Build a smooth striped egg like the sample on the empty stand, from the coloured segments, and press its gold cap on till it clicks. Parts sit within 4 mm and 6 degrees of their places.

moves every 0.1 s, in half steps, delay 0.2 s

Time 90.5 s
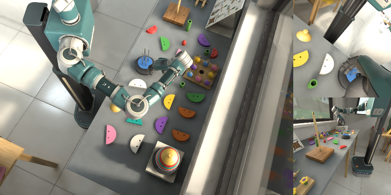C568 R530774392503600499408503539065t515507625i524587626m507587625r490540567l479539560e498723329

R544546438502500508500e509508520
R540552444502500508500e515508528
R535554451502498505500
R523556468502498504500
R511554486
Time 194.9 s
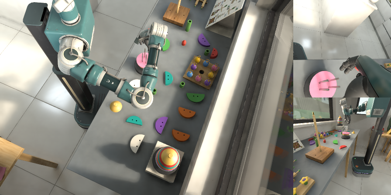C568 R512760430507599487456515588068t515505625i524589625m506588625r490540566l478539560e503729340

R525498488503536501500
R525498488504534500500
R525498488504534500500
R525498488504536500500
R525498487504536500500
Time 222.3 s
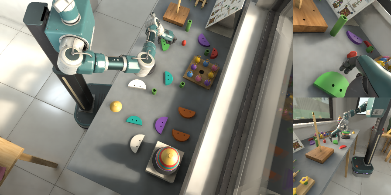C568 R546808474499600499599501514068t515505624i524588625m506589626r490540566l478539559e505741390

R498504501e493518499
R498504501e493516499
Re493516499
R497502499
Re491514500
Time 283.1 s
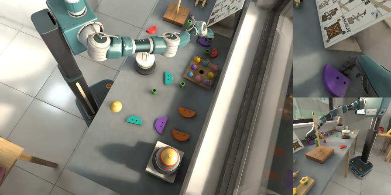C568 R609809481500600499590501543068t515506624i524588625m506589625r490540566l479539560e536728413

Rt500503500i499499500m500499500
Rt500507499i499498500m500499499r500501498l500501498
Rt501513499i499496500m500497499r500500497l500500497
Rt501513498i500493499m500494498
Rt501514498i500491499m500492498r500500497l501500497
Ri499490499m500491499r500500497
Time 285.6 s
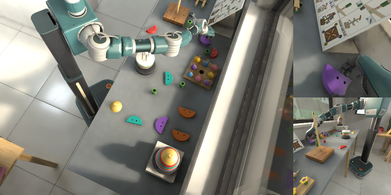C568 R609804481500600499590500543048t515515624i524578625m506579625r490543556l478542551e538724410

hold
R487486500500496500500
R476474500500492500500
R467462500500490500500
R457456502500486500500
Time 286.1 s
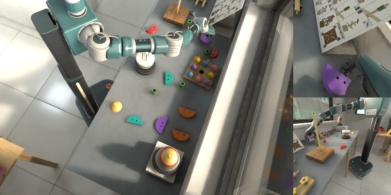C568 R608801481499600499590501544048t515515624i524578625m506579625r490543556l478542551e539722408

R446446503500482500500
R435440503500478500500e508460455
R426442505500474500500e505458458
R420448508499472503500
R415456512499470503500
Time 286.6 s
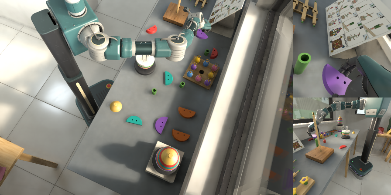C568 R597788481500600500582500557048t515515624i524578625m506579625r490543556l478542551e542712396

R412466514498468501500
R409470513500466500500
R407474514500466500500e499482483
R407476514500466500500e499480487
R407476514498466501500
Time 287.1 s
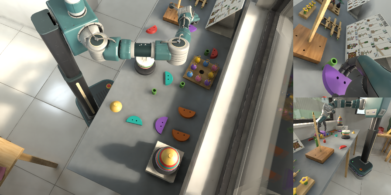C568 R574777484501600499562500578048t515515624i524578625m506579625r490543556l478542551e541705387

R407476514499466503500
R410472515501466502500
R409474513500468500500
R407474514498468501500e499482512
R408474516500466500500e499480516
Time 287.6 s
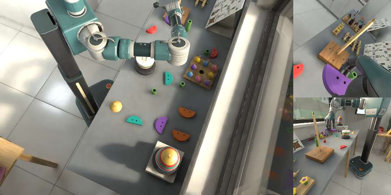C568 R547769488501600499532500595048t515515624i524578625m506579625r490543556l478542551e541700385

R408474516500466500500
R410476515500466500500
R411478517500468500500
R423478513500472500500
R434482510498476501500
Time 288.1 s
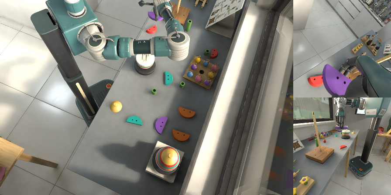C568 R525763491502600499503501600048t515515624i524578625m506579625r490543556l478542551e541696389

R451486507500482500500
R465492505500488500500
R481496502
R492498502500498500500
hold
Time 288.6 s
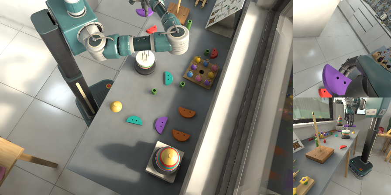C568 R509759494502600499483501599048t515515624i524578625m506579625r490543556l478542551e541695395

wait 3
R496500502
hold
hold
R498500501
hold
B500500499
B499500493
B498500481
B497500467
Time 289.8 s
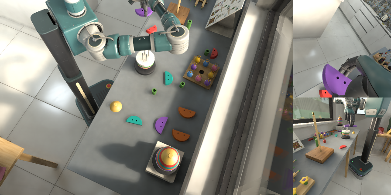C568 R509759494502600499483501598048t515515624i524578625m506579625r490543556l478542551e541695395

B496499454
B495499444
B494499436
B493500430
B493500426
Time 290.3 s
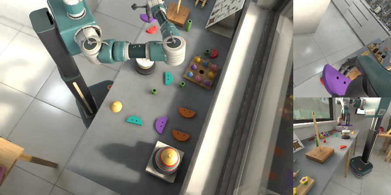C568 R517759481502600499496501600048t515515624i524578625m506579625r490543556l478542551e535695378

B493500425
B493499428
B494499432
B495499439
B495500448
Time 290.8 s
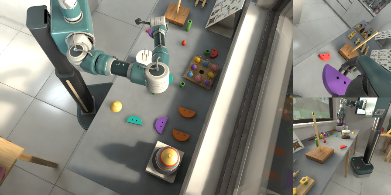C568 R527759451502600499524501597048t515515624i524578625m506579625r490543556l478542551e516695347

B496500459
B497500471
B499500485
hold
hold
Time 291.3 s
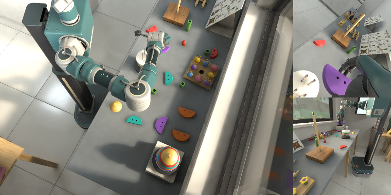C568 R528759430501600499541501591048t515515624i524578625m506579625r490543556l478542551e499695330

hold
hold
hold
hold
hold
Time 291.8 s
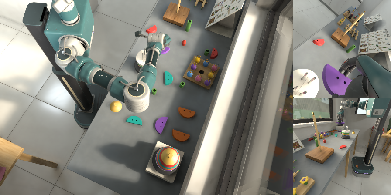C568 R529759429501600498542501591048t515515624i524578625m506579625r490543556l478542551e498695329

R491500500
R481500498
R472500495
R464500494
R455500492
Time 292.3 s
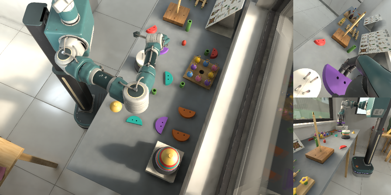C568 R525759428501600498542501591048t515515624i524578625m506579625r490543556l478542551e497695328

R448502491
R445502490
R447504489e486498484
R455506492
R465512496
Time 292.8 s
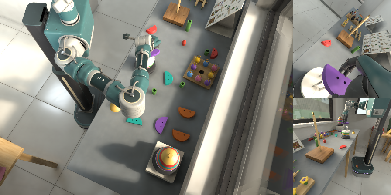C568 R514760425502600499542501591048t515515624i524578625m506579625r490543556l478542551e495695324

R480516500
R495516502
R499510503
hold
hold
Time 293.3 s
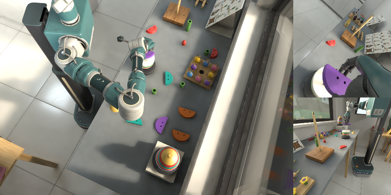C568 R508763424501600498542501591048t515515624i524578625m506579625r490543556l478542551e494697322

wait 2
R497502503
R497506503
R496506502
R496504502
R497504503
R499504503
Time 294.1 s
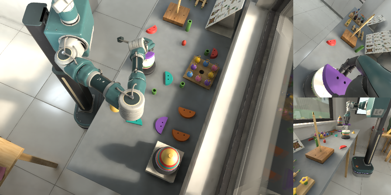C568 R508765424501600498542501591048t515515624i524578625m506579625r490543556l478542551e494698322

R499504503
R498504501
R498504501
hold
R497504503
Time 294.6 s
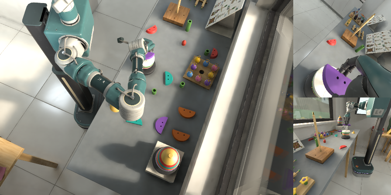C568 R508766424501600498542501591048t515515624i524578625m506579625r490543556l478542551e494699322

R497504503
R497504503
R496504502
hold
R498504501
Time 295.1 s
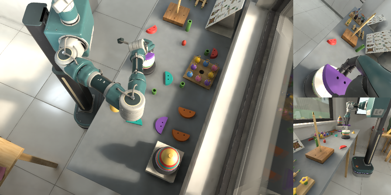C568 R508767424501600498542501591048t515515624i524578625m506579625r490543556l478542551e494700322

R498506501
R498498501
R496496502
Ri498492499m501494499
hold
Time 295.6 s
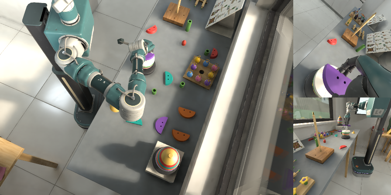C568 R508767424501600499542501591048t515516624i524579625m506579625r490543556l478542551e494700322

hold
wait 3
R499500503
R499502503
R497504503
R497506503
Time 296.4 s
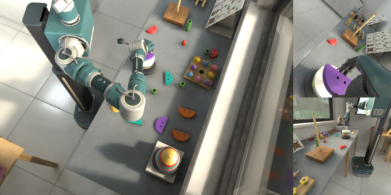C568 R508767424501600498542501591048t515516624i523579625m507579626r490543556l478542551e494700322

R499506503
R499504503
R499504503
R497504503
hold
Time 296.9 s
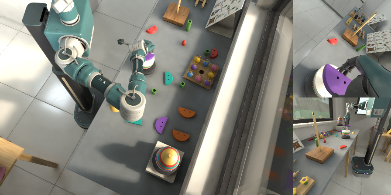C568 R508769424501600498542501591048t515516624i523579625m507579626r490543556l478542551e494701323

R499500503
R499500503
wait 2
Rt501512498i500493499
Rt500505500i500497500m500498500
Rt500499500i500501500m500501500
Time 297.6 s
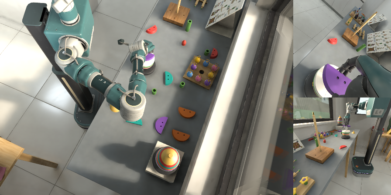C568 R508769424501600498542501591048t515516624i523579625m507579626r490543556l478542551e495702323

Rt500499500
Rt500499500i500502500m500502500
Rt500498500i500502500m500502500
Rt500496500i500503500m500503500r500499502l500499501
Rt500497500r500498506l500498505
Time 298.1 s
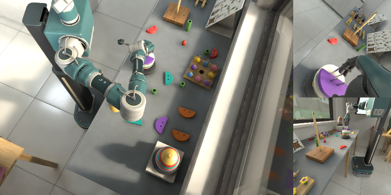C568 R508769424501600498542501591052t515514624i524581625m507581626r490543556l478542551e495702323

Rm499501500r500498504l500499504
Rr500499503l500499503
Rr500500502l501500502
Rr500500502
Rr500500502
Rm500501499r500500502l500500502
hold
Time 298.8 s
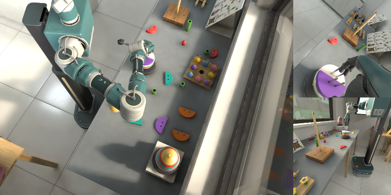C568 R508769424501600498541501591057t515511624i524583625m506583626r490541562l479540556e495702323

hold
R497490503
R499478503r500499500
R500470491498496501500m500500501r500499501
R503468477498488501500l500499501
R510480458501478502500r500500502
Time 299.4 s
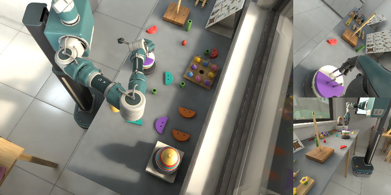C568 R508766424501600498541501591057t515511624i524583625m506583625r490541564l479540558e494700323

R515496442503470501500l500500501
R519504432502466499500
R518506433502464499500
R518508434501462502500
R518508434501462502500
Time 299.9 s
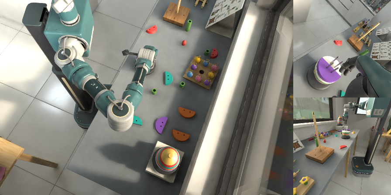C568 R512764409501600500518500598057t515511624i524583625m506583626r490540566l478539559e484698312

R518508433500462500500
R517508431500464500500
R518508433500464500500e484510490
R518506433500464500500e490506493
R520508434500464500500e497508497
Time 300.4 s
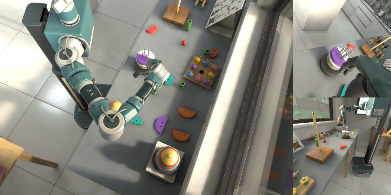C568 R518766389500600501480499598057t515511624i524583625m506583626r490540566l478539559e474705304

R518512433501464502500e500510500
R518516433501464502500
R519520430500464500500
R519526430500462500500
R518534428499464503500
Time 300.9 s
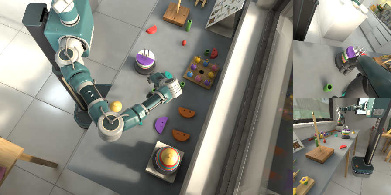C568 R523770369499600503449497586057t515511624i524583625m506583626r490540566l478539559e474708304

R520540427499464503500e523510516
R520544427498464501500
R518544428498464501500
R517548431499464503500
R519550430498464501500
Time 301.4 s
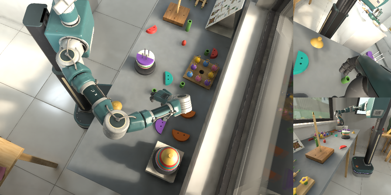C568 R528779351496600504425495566057t515511624i524583625m506583626r490540566l478539559e478711307

R517550431498464501500e532518532
R511554451498474501500
R507558477497488499500
R501552493
R497536499497498499500
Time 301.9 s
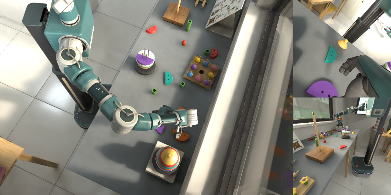C568 R532794334493600503410492543057t515511624i524583625m506583626r490540566l478539559e486717313

R496520502
hold
hold
R499498503
hold
R499500503t500496500i500505500m500504500
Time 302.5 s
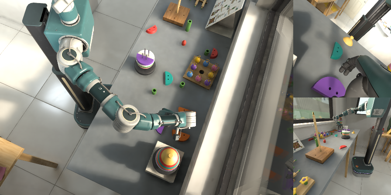C568 R533801333494600502409493542057t515511624i524583625m506583626r490540566l478539559e487721316

R497504503
R498506505499500498500t500496500
R499508507i500501500
R499508507
R500510504
R500510504
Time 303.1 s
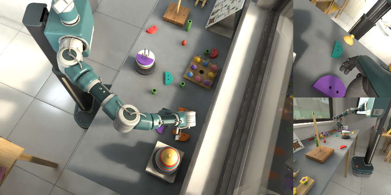C568 R533802334494600502409494542066t515506625i524587625m507587626r490540566l479539559e487722316

R499508503
R499508503
R498508501
R498508501
R496508502
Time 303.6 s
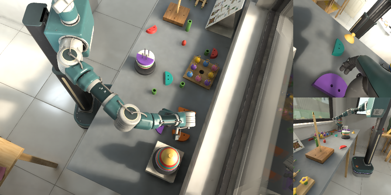C568 R533805334494600502409494542066t515506625i524587625m507587626r490540566l478539559e488724318

R496510502
R498510501499500498500
R499508503
R497504503
R499504503
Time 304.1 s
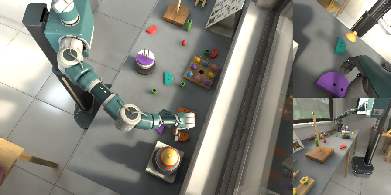C568 R533808334495600502409495542066t515506625i524587625m507587626r490540566l478539559e488726318

R498502501
R496502502
hold
hold
R499500503
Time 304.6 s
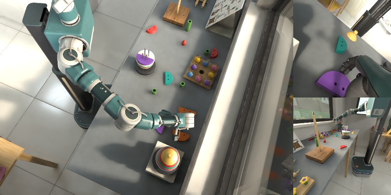C568 R533809334495600502409495542066t515506625i524587625m507587626r490540566l479539559e489726319

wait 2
Ri500499500m500499500
Rt500506500i500494500m500494500
R497498503t500511500i500488500m500488500
Rt500511500i500489500
Rt500503500i500498500m500498499
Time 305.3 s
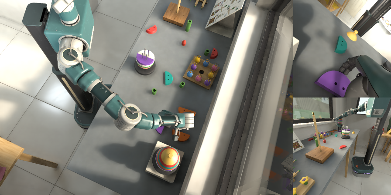C568 R533810334495600502409495542056t515511625i524582625m506581626r490540566l478539559e489726319

Rt500507499i500498500m500498499r500500498l500500499
R496498502t501513498i499496499m500496498r500500497l501500497
Rt501513498i499494499m500494499
Rt501514498i499491499m500491498r500500497
Rr500500497l500500498
Rl500500498
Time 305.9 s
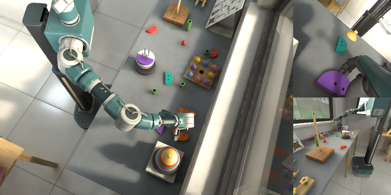C568 R533810334495600502409495542048t515515624i523578625m507578625r491540563l479539556e489726319

Rr500500497l500501498
hold
Rr499500497l500501498
hold
hold
Rm499493499r500501499l500501498
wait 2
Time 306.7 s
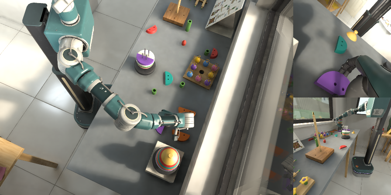C568 R533810334495600502409495542048t515515624i523578625m507578625r490540558l478541553e489726319

Rr500501499
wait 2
R497486503t500514498r500502499e504488500
R497470503
R496454506500502500500
R495444513500504500500
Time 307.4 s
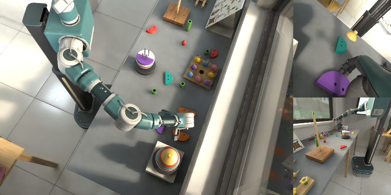C568 R533808335495600502409495541048t515515624i523578625m506578625r490543556l478542551e488724318

R492436535500514500500
R488436556500524500500
R486438566500528500500e485472481
R485440568501530502500
R482444572503532501500
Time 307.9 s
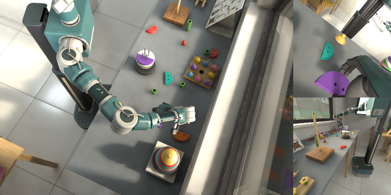C568 R531792343496600502415495553048t515515624i523578625m506578625r490543556l478542551e484716312

R481448575502534499500
R479454575500536500500
R479460575500536500500e485484487
R478466572503534501500e485482487
R479470569502534499500
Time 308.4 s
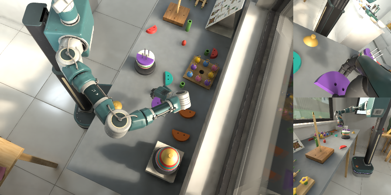C568 R527779361496600503433495574048t515515624i523578625m506578625r490543556l478542551e479713308

R480470566502536499500
R480470566502536499500
R480470566500536500500
R479470569500534500500
R479470569502534499500e497480499
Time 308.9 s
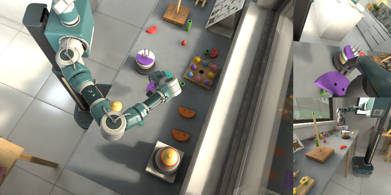C568 R522770381498600505464495593048t515515624i523578625m506578625r490543556l478542551e475708305

R479470569502536499500
R479470569500536500500
R480472571500534500500
R480476577502534499500
R483478583502534499500e535458533
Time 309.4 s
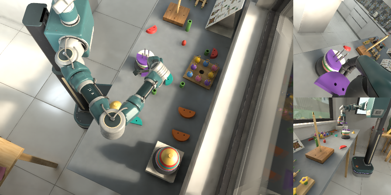C568 R517763398500600505493495600048t515515624i523578625m506578625r490543556l478542551e477703306

R487482587500534500500
R492488594500532500500
R493496596502528499500
R497500589502526499500
R497512570502520499500
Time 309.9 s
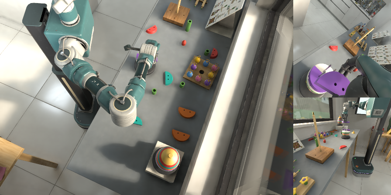C568 R514758420502600505524495597048t515515624i523578625m506578625r490543556l478542551e488692318

R498526549502514499500
R499532522
R499528507500502500500
R498516501
hold
